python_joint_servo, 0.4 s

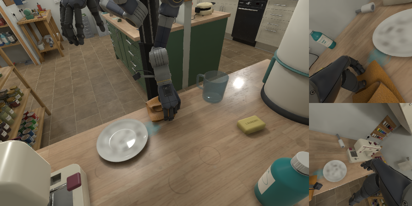R joints -65 82 41 78 -66 -98 0, 518 62 366, 0 0 -100, 100 0 0, 96, tips 15 -12 123, 21 106 124, 4 106 125, -13 107 122, -28 104 102. L joints -49 20 64 100 -27 -77 14, 478 272 19, -7 -5 -100, -82 -56 9, 21, tips 14 -27 125, 24 -63 126, 6 -64 126, -10 -40 66, -21 -39 59. Torso joints 700. Camera 917 421 487, -70 -31 -65, -33 94 -10
right.servo_j([-1.127, 1.439, 0.709, 1.355, -1.156, -1.710, 0.006])
right.gripper.move(0.096)
right.move_thumb(0.015, -0.012, 0.123)
right.move_index(0.021, 0.106, 0.124)
right.move_middle(0.004, 0.106, 0.125)
right.move_ring(-0.013, 0.107, 0.122)
right.move_little(-0.028, 0.104, 0.102)
left.servo_j([-0.850, 0.346, 1.118, 1.745, -0.467, -1.341, 0.246])
left.gripper.move(0.021)
left.move_thumb(0.014, -0.027, 0.125)
left.move_index(0.024, -0.063, 0.126)
left.move_middle(0.006, -0.064, 0.126)
left.move_ring(-0.010, -0.040, 0.066)
left.move_little(-0.021, -0.039, 0.059)
torso.move(0.700)

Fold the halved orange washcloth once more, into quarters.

right.servo_j([-1.127, 1.440, 0.709, 1.354, -1.156, -1.710, 0.007])
left.servo_j([-0.872, 0.324, 1.124, 1.755, -0.457, -1.345, 0.264])
left.gripper.move(0.004)
left.move_thumb(0.015, -0.029, 0.125)
left.move_index(0.023, -0.051, 0.126)
left.move_middle(0.007, -0.055, 0.125)
left.move_little(-0.021, -0.039, 0.060)
